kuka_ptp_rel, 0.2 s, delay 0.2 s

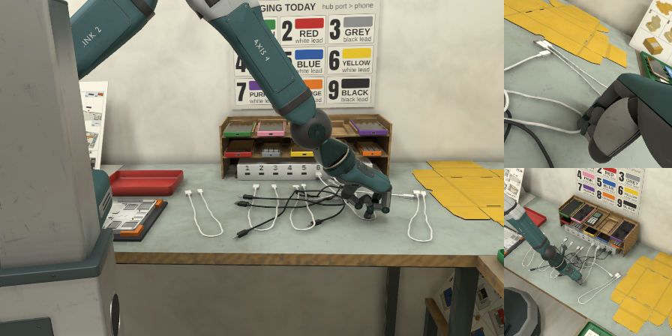R joints 89 41 105 -6 25, 101 -610 833, 26 -9 -96, -32 -95 1, 0, tips 21 44 80, 17 48 124, 6 44 75. Torso joints 585. Base. Camera -654 -263 1178, 95 -14 -29, -15 -99 -3

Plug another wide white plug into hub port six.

PTP_REL {A1 0.46, A2 -0.23, A3 0.51, A4 -0.34, A5 -0.06}
